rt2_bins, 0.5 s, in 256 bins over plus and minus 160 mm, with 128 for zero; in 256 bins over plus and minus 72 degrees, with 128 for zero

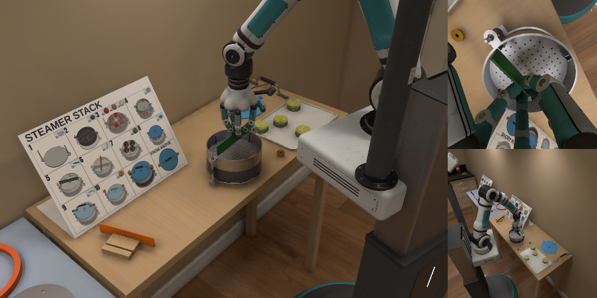R 417 214 1012, -1 0 -100, -27 96 0, 80, tips 0 -119 127, 7 -3 146, 8 9 149, -8 9 149, -7 -4 146. Base. Camera -522 874 1763, 68 -44 -58, -55 -83 -2

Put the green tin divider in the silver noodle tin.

0 129 127 125 132 130 126 150 128 128 128 128 128 128 128 128 128 128 128 128 128 128 128 128 128 128
